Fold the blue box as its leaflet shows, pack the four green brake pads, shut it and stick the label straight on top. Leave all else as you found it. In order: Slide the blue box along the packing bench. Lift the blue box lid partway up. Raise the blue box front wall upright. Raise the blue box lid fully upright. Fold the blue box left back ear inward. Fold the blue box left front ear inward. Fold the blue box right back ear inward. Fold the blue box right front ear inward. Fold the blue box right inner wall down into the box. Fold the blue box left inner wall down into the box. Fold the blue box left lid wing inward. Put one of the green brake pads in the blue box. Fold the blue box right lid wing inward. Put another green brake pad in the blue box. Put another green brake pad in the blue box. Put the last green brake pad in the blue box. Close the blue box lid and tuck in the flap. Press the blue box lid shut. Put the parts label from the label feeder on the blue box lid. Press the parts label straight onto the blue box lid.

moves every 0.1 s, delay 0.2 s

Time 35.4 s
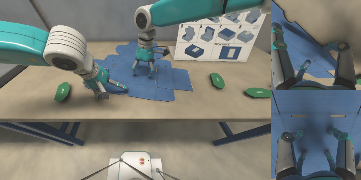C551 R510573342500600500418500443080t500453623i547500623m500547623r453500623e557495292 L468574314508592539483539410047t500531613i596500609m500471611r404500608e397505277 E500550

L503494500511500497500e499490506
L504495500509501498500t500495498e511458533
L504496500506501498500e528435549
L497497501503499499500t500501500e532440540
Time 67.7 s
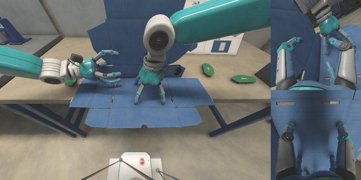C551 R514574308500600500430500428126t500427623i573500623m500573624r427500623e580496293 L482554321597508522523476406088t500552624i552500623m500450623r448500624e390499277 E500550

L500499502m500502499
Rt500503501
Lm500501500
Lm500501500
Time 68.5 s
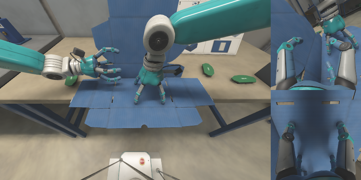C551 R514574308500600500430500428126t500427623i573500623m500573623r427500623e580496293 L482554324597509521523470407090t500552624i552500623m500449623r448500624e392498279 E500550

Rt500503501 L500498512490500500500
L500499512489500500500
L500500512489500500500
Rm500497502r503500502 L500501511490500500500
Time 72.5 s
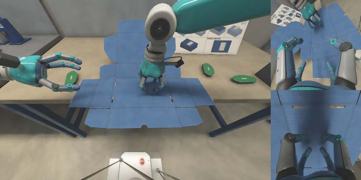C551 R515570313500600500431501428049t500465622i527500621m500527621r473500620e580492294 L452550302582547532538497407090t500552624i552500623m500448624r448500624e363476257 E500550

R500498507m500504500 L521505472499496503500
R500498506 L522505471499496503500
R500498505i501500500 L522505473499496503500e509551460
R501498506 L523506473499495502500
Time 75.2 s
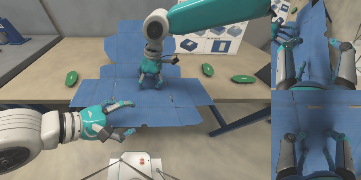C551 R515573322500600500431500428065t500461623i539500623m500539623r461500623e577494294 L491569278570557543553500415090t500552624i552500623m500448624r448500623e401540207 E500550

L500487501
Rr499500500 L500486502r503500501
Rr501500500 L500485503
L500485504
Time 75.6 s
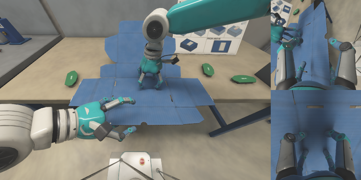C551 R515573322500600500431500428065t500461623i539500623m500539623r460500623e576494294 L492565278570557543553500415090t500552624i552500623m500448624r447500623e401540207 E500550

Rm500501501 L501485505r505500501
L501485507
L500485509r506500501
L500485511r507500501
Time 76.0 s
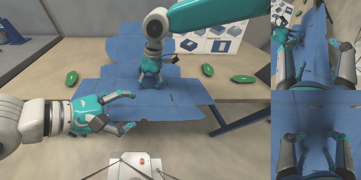C551 R514573322500600500431500428065t500461623i539500623m500539623r460500624e576494294 L492559280570557543553500415090t500552624i552500623m500448624r446500623e401540209 E500550

L501486512
Rm500502501 L501488513
L500489514r509500500
Ri501500501 L500490516r511500500
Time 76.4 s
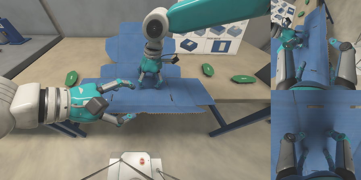C551 R514573322500600500431500428065t500461623i539500623m500539623r460500624e576494294 L491554284570557543553500415090t500552624i552500623m500448624r445500623e402541214 E500550

L501492517r513500500
Rm500503501 L501494517r514500500e504501515
Ri502500501 L501495517r514500500
Ri503500501 L501497517r513500500
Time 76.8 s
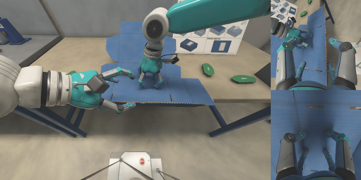C551 R515573322500600500431500428064t500461623i538500623m500538623r460500624e576494294 L491551290570558543553500415090t500552624i552500623m500448624r444500623e402541221 E500550

R501503498 L501500517r511500500
Ri504500501m500503501 L501502517
L500504517r508500501
Ri505500501 L500506515r505500501
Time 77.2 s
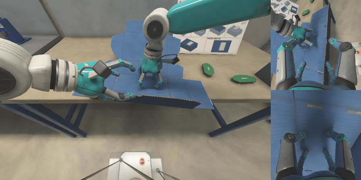C551 R515573322500600500431500428065t500461623i537500623m500539623r461500623e577494294 L491550296570558543553500415090t500552624i552500623m500448624r451500623e403540227 E500550

L500506512r502500501
Rm500504501 L500504507r499500501
Ri506500501 Lr496500501
Rm500504500r501500499 Lr494500501
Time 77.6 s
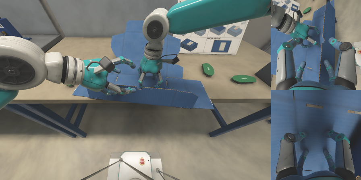C551 R515573322500600500431500428065t500461623i537500623m500538623r461500623e577494294 L491552302570557543553500415090t500552624i552500623m500448624r457500623e403540231 E500550

Ri506500500 Lr492500501
Lr491500500
Ri507500501m500504501 Lr490500500
Rr499500501 Lr491500499
R501503501500502499500 Lr492500499
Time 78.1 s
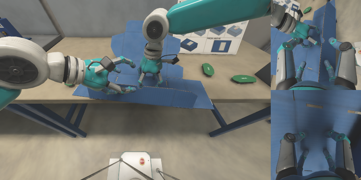C551 R515573322500600500431500428065t500461623i538500623m500539623r462500622e576494294 L491552303570557543553500415091t500552624i552500623m500448624r454500624e403539232 E500550

R501503504500504499500i506500501m500505501 Lr493500499
R501503506501506500500
R502504506501506500500
R502504506500506500500i502500501m500502501
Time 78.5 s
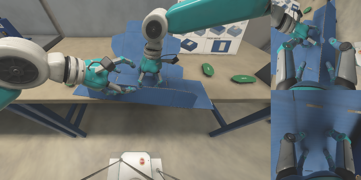C551 R515573323501600500429501430066t500460623i542500623m500540623r461500623e576494294 L491552303570557543553500415090t500552624i552500623m500448624r446500623e403540232 E500550

R502504506500506499500i500500501 Lr503500501
R501504504m500500501r499500500 Lr505500501
R501504502501502500500i497500500 Lr506500501
Ri496500500m500498501 Lr507500501
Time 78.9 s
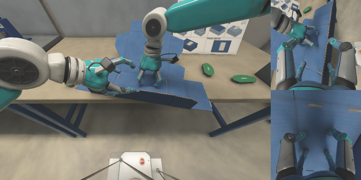C551 R515573326500600500423500436068t500460623i544500624m500542623r461500623e575494294 L491553303570557543553500415090t500552624i552500623m500448624r442500622e403540232 E500550

Ri495500500m500498500 Lr508500501
Ri494500500m500497500 L501499502500502500500r508500501
Ri493500500m500496500 L504499509500508500500r509500501
Ri492500500 L505499517501513500500r509500500
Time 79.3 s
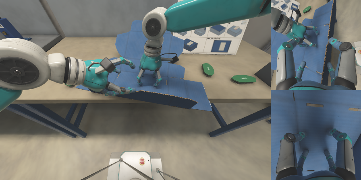C551 R515573326500600500422500437069t500460624i544500623m500543623r461500623e575494294 L491553303569557543553500415090t500552624i552500623m500448624r444500623e403539232 E500550

Ri494500500m500497500 L504501518501510500500r509500500
Ri496500500 L502504514
L502506511
Rm500500501 L502508511
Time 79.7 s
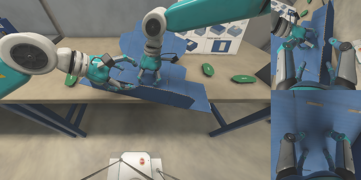C551 R515573326500600500422500437064t500460624i538500623m500538623r461500623e575494294 L492554308574558534541500409090t500552624i552500623m500448624r448500623e400535242 E500550

L502510511
Ri499500500m500501501r501500500 L502511509r499500501
L502511507r496500501
Ri500500501m500502501 L502510505r493500502
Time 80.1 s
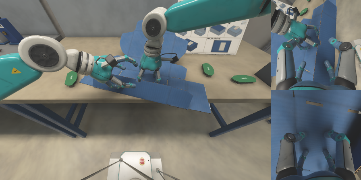C551 R515573326500600501422500437064t500460624i537500623m500537623r460500623e575494294 L493557312574558533540500409090t500552624i552500623m500448624r455500622e401534245 E500550

L501507503r490500502
Ri501500501m500503501 Lr487500502
Lr483500502
Ri502500501m500504501 Lr481500501
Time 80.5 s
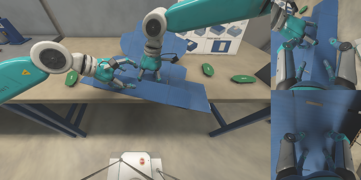C551 R515573327500600501422500438063t500460624i537500623m500537623r461500623e575495294 L493560314574558533540501409091t500552624i552500623m500448624r460500622e402534246 E500550

Ri503500501 Lr478500501
Rm500505501 Lr476500500
R501504499 L502504503r474500500
R501504500500503499500i504500501m500506501 L504503505r473500499e506502500
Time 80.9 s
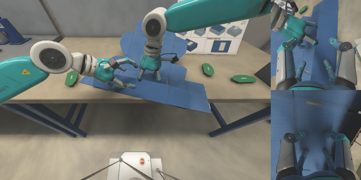C551 R515573327500600501422501438063t500460624i537500623m500537623r461500623e575495294 L493560314574558533540500409091t500552624i552500623m500448624r459500623e402534246 E500550

R502504502500506499500 L505501508r472500498
R502505503500507500500i505500501 L506499509r472500497
R502505504500507500500m500506502 L505498510r473500496
R502505504500507500500i505500501 L504497509r476500496
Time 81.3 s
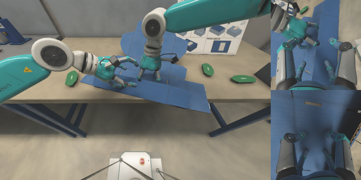C551 R515573327501600500419501441064t500460624i537500623m500538623r461500623e574495294 L494559315574558533541501409091t500552624i552500623m500448624r454500623e403535247 E500550

R502505505500507500500 L502496508
R503505508501506499500i505500501m500505501 L501495507r484500497
R504505510501504499500i505500501m500504501 L500494507r488500498
R505506508m500503501 Lr494500499
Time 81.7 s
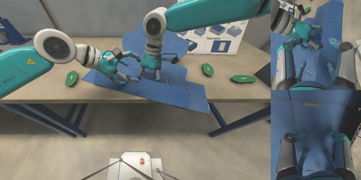C551 R515573329500600500414499449066t500461623i539500623m500540623r461500623e574495294 L495555318574558533540500409090t500552624i552500623m500448624r440500623e404534250 E500550

R504506504m500501501 L500499502r500500499
Lr504500500
Rt500499500i503500501m500499501 Lr507500501
Rm500498500 Lr510500502
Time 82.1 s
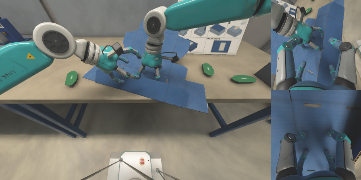C551 R516573331500600500413499451068t500461623i540500623m500543624r461500623e573495294 L495553319575558533540500409090t500552624i552500623m500448624r432500621e405533252 E500550

Ri502500500 L501500502r512500502
R502507500i501500501m500497500 Lr514500502
R502510500m500496500 Lr514500502
R502511500 L502501503r513500502
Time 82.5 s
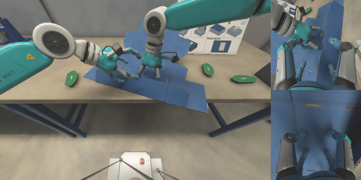C551 R516573331500600500413499452068t500461623i541500623m500543623r461500623e573495294 L495554319574558533541500409090t500552624i552500623m500448624r437500621e405533252 E500550

Ri500500501m500495501 L502505507r511500501
Rr499500501 L503508510
Rm500494500 L504510510r507500500
R502511500501501499500i499500501m500493500 L503510508r504500500
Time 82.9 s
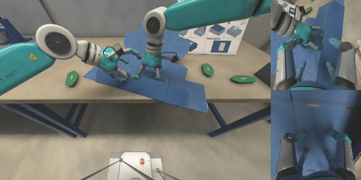C551 R516574332500600500413500451069t500461623i541500623m500543623r461500623e573495294 L496555321574558533541501409090t500552624i552500623m500448624r448500623e405533253 E500550

Rm500493500 L504511508r501500501
Ri498500501m500492500 L505512508r497500502
Rm500492500 L505512507r493500503
L505511507r488500504
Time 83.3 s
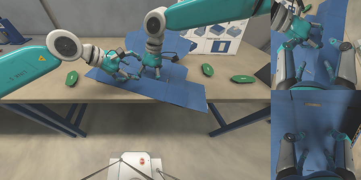C551 R517574332500600500412500452068t500461623i541500623m500542623r461500623e573495294 L496558323574558533541500409090t500552624i552500623m500448624r458500621e406533254 E500550

L506511506r484500504
Ri498500502 L506511505r479500504
Lr475500504
Rm500497501 L506508504r471500503
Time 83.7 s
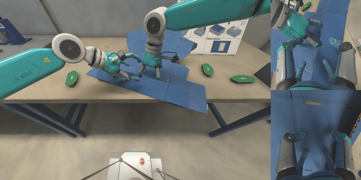C551 R517574333500600501412500452064t500461623i540500623m500538623r461500623e573495294 L496561325574559533541501409091t500552624i552500623m500448624r465500620e407532255 E500550

Lr467500502
Rm500499501 Lr464500501
Ri498500501 Lr462500500
Rm500500501 Lr461500498
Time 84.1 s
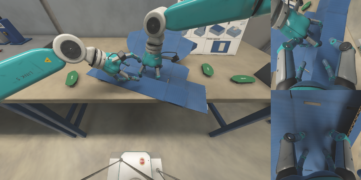C551 R517574333501600501412501452063t500460623i539500623m500537623r460500623e573495295 L496561325574559534541501409091t500552624i552500623m500448624r464500621e407532255 E500550

L505507502r460500497
Rm500501501 L505499499r459500496
L503491496r460500495e500503495
Rm500502501 L500486494r464500493
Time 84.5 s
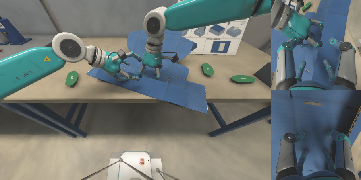C551 R517574333500600500412501452063t500460623i539500623m500537623r460500623e573495295 L496559325574558534541501409091t500552624i552500623m500448624r460500622e407532255 E500550

L497485492r476500492
Rm500503501 L495490488r491500496
R500509498 L493495485r503500500
R500505498m500504501 L492498484r512500504
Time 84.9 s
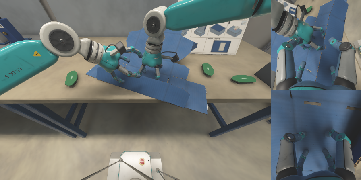C551 R516573332500600500412500452063t500460623i540500623m500537623r461500623e573495294 L496553321574558533541501409090t500552624i552500623m500448624r423500619e406532253 E500550

R500503498 L492500484r522500506
Rm500505501 L493503484r522500505
R500503498 L494505484
Rm500505501 L495506486r508500501
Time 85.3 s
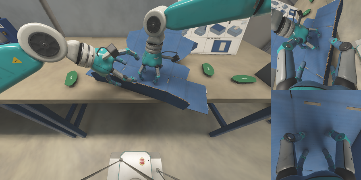C551 R517573332500600500412500452063t500460623i539500623m500537623r460500623e573495294 L493552314575558534541501409090t500552624i552500623m500448624r432500621e401534247 E500550

L496505490r504500500
Rm500506500 L498502495
Rr501500500
Ri499500500
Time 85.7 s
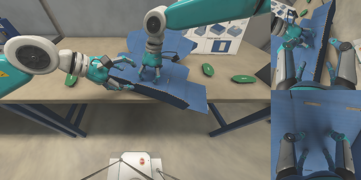C551 R517573332501600500412501452064t500460623i539500624m500538623r460500624e573495294 L491555308575557534540501409090t500552624i552500623m500448624r447500623e398535242 E500550

hold
Rr501500499
hold
Rm500501500
hold
Rm500500501r500500501
hold
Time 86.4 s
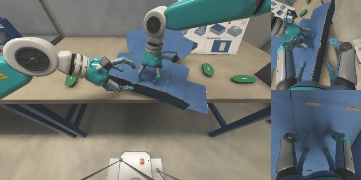C551 R517573332501600500412501452068t500460623i539500623m500542623r461500623e573495294 L491556308575558533540501409090t500552624i552500623m500448624r448500623e398535241 E500550

Ri500500501m500499501
hold
Rm500499500r499500500
Rm500498500
Ri501500500
Ri501500500m500497500
hold
hold
Rm500497500
hold
Rm500496500
hold
Rr499500500
Rm500495501
hold
hold
Rm500496500
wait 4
Rr501500500
hold
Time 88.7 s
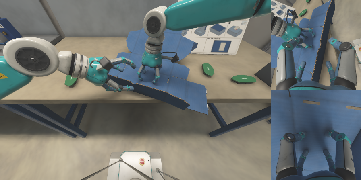C551 R516573331500600500412500452065t500460623i539500623m500539623r461500623e573495294 L491556308575557533540501409090t500552624i552500623m500448624r448500623e398535241 E500550

hold
Ri501500501
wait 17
Rr500500501
hold
Ri502500500m500497499
hold
R502498499m500499500r499500500 L495493500t500493500i492500500m500507500r508500500
R502491499m500502501 L486483500t500489500i488500500m500511500r512500500e489495499
R501484499i500500501m500503501 L479477500i488500500m500511500r512500500
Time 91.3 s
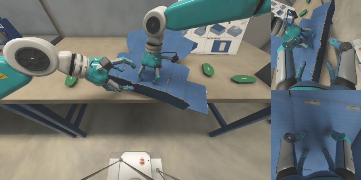C551 R516573331500600501412500452062t500460623i540500623m500536623r461500623e573495294 L491556308575557533540501409090t500552624i552500623m500448624r448500623e398535241 E500550

R500480498i499500500m500502500 L477476499t500494500i495500500m500510500r505500500
R500480498 L478478501499500499500t500496500i495500500m500505500r505500500
R501481499 L481484504496498497500t500499499i498500499m500502499r502500499
R500482499 L484491508492496495500t500492499i488500498m500510498r512500498
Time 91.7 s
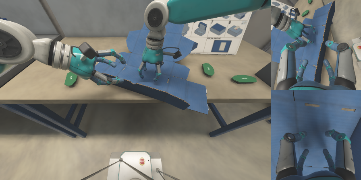C551 R517568331501600501412501452065t500460623i540500624m500539623r460500623e575492295 L483547308575558533540501409068t500541624i540500623m500460624r460500623e392531241 E500550

R500481498r501500500e504488503 L487498510489495493500t500497500i498500500m500501500r502500500
R500481498 L489501512488494492500t500493499i492500499m500509499r508500499
R500481498 L489502512488493492500t500501500i504500501m500497501r497500501
R499483496 L489502512488493492500t500502500
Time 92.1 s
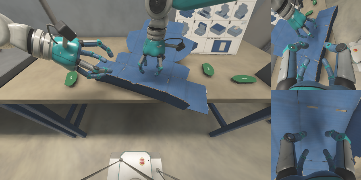C551 R517561330501600501412501452065t500460623i540500623m500539623r460500623e577488296 L476544311577555531545488411056t500535623i533500622m500466623r467500622e387528241 E500550

R497486494 L489502512488494491500
R494490492500501500500 L489502512488494491500i502500500m500498500e504504500
R491493489500502500500 L489502512488493492500
R490495486500502500500 L489503512488493492500r499500500
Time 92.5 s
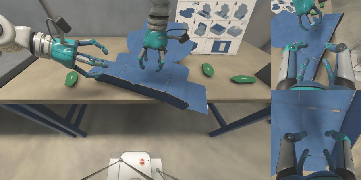C551 R516554329501600501412501452065t500460623i540500623m500539623r461500624e579485297 L471545316581551529550465421058t500536623i536500623m500464623r465500623e387528241 E500550

R489496486500502500500 L489502512488494492500
R489497486 L489502512488494492500
R490497486500502500500 L489502512488493492500
R490497485500502500500 L489502511487493492500
